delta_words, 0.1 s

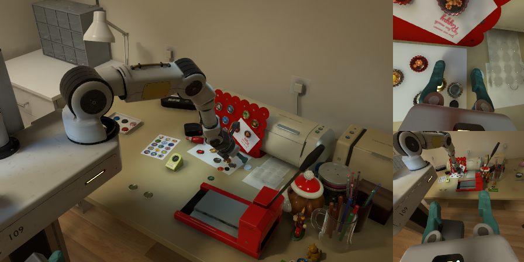R -176 469 350, 36 23 90, 93 -7 -35, 72. L 156 845 1130, 52 76 38, 60 -1 -80, 49. Camera 875, 0 54 84, 100 0 0

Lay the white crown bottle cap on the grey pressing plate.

R right 0 tipaway 0 L right 5 up 3 near 10 cw 12 close 5
